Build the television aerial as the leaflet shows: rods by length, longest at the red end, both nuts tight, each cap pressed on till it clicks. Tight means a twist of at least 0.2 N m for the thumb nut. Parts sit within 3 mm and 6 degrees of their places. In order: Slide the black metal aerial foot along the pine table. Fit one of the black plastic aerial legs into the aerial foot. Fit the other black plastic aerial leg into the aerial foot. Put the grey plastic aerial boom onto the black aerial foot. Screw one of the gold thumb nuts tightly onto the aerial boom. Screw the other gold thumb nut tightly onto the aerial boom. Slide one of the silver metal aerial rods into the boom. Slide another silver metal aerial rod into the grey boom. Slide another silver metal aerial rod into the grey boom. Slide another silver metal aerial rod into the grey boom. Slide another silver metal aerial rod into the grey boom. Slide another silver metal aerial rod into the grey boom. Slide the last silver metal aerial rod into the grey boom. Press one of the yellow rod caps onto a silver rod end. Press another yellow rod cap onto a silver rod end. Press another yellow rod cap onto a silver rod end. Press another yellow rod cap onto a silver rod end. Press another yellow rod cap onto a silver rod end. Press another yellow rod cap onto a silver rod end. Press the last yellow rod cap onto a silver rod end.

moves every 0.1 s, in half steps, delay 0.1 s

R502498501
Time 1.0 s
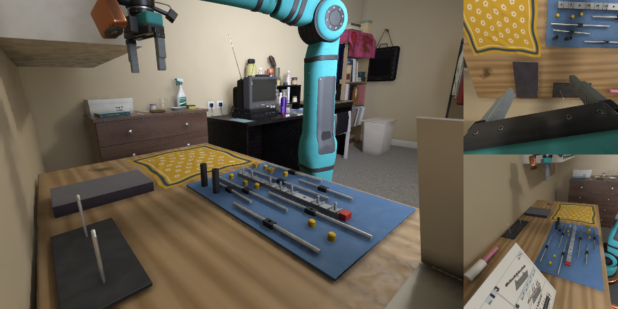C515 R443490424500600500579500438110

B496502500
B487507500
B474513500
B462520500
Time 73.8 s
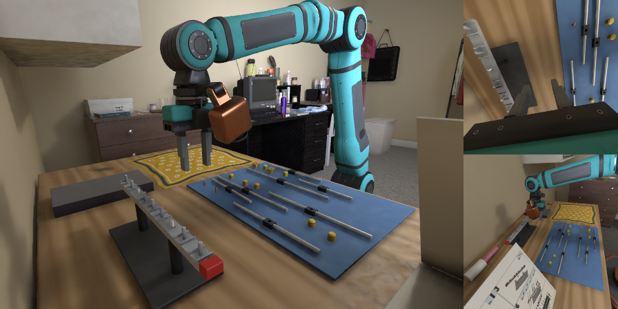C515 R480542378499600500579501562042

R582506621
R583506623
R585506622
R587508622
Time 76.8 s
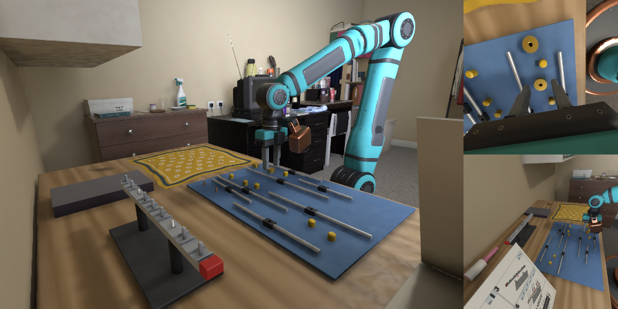C515 R530570451500600500579500562042

hold
R502504501
hold
hold
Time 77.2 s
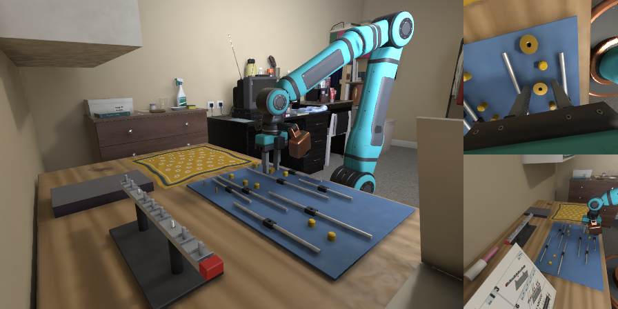C515 R530572451500600500579500562042

hold
R501498502500500500460
R501498502500500500460
R501498502500500500462
hold
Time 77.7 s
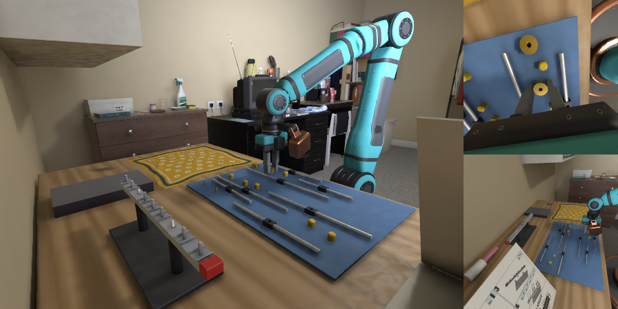C515 R530573451500600500579500562026

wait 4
R502486501
R502472501
R502446501
R502420499
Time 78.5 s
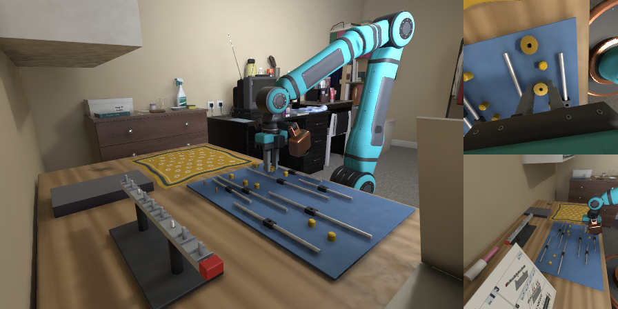C515 R530571451500600500579500562026

R499394490
R494378477
R481386451
R465406425
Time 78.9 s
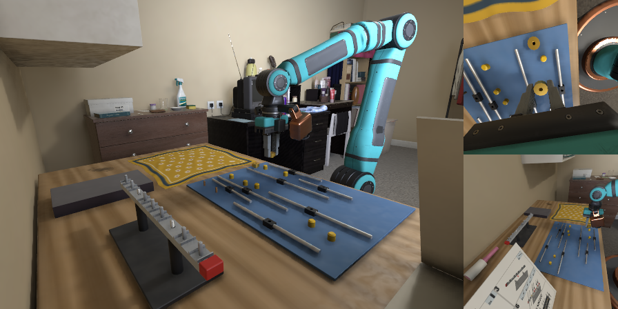C515 R529556450499600500579500562026

R450436400
R441460383
R439476374
R438486370
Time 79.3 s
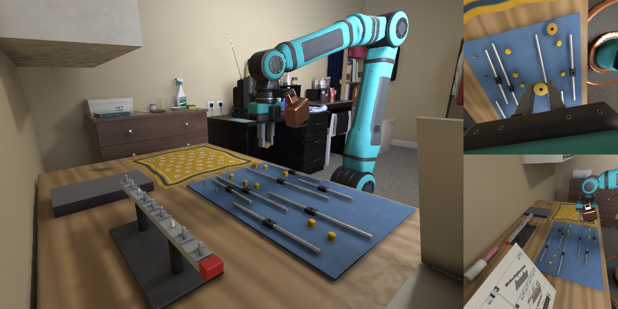C515 R522546435500600501579500562026

R437488368
R437490368
R437490366
R435490366
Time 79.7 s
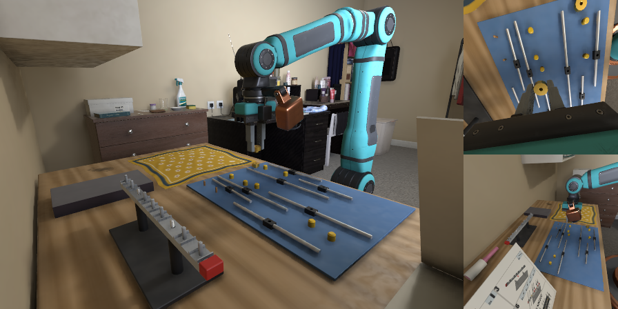C515 R513544416500600501579500562026

R435490368
R435490368
R437492368
R439492367
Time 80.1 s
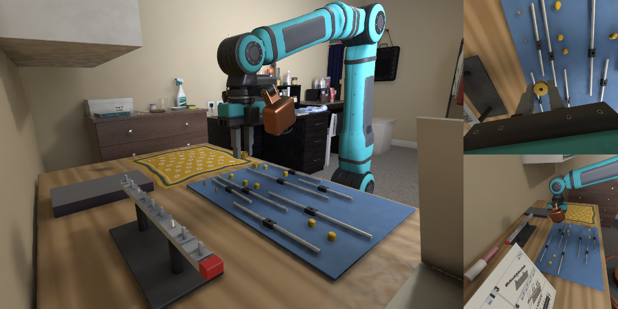C515 R503543396500600501579500562026

R441492367
R440490369
R439490367
R439490367
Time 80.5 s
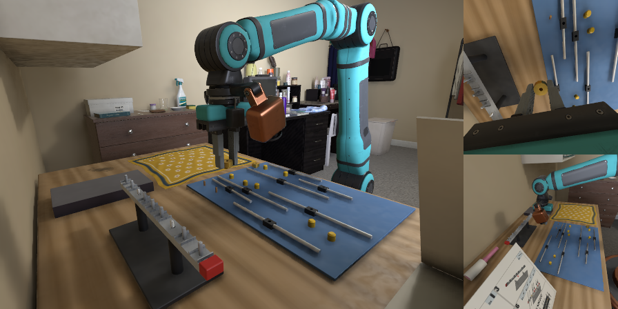C515 R493542376500600501579500562026

R439490367
R439490365
R439492365
R439496365
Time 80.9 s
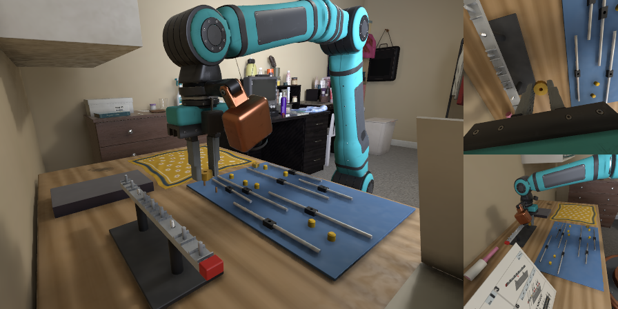C515 R484541356500600501579500562026

R445510380
R454522400
R470532436
R484534465
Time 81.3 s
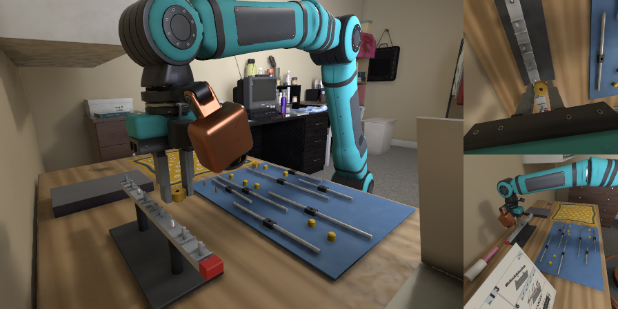C515 R475543339500600501579500562026

R494524487
R499512498
hold
hold
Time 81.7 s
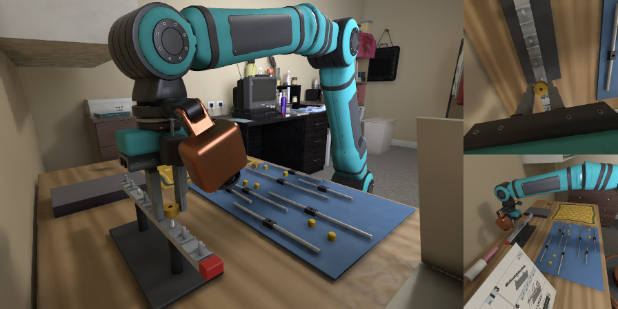C515 R474546336500600500579500562026

hold
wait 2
R501500504
R502502506
R502502508
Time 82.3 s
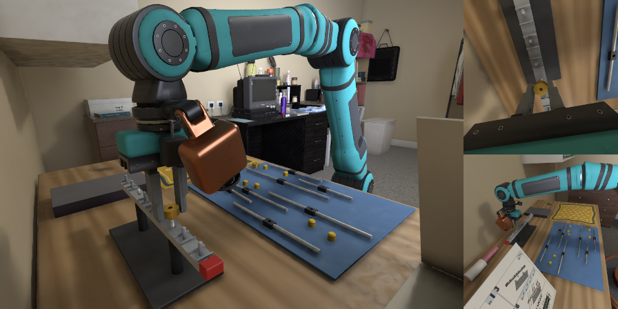C515 R474547336500600500579500562026

R504502505
R504502505
R503504503
R502504501
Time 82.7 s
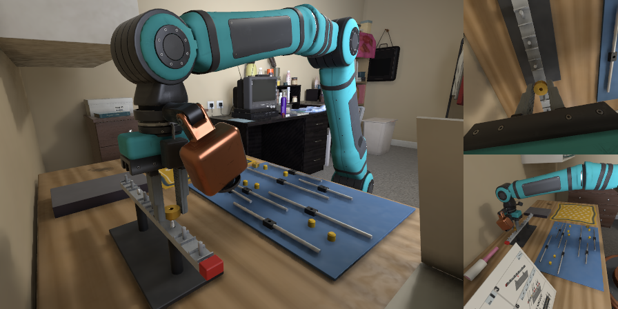C515 R474548337500600500579500562026

R502504501
R502504501
R502504501
R502504501
